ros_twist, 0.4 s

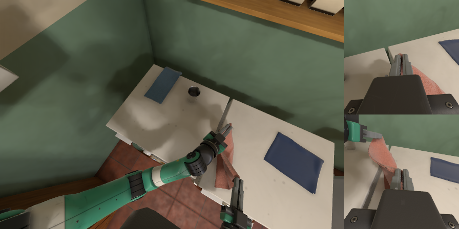R 300 -237 163, 95 2 -31, 4 -100 6, 4. L 489 -131 163, 88 -34 -33, -34 -94 6, 4. Base. Camera 249 27 669, 32 18 -93, 48 -88 0

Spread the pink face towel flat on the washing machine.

right_twist: {linear: {x: 0.116, y: 0.036, z: 0.121}, angular: {x: -0.05, y: -0.48, z: 0.31}}
right_gripper: {position: 0.006}
left_twist: {linear: {x: 0.024, y: 0.140, z: 0.122}, angular: {x: -0.20, y: -0.31, z: 0.33}}
left_gripper: {position: 0.006}
cmd_vel: {linear: {x: 0.000, y: 0.000}, angular: {z: 0.000}}
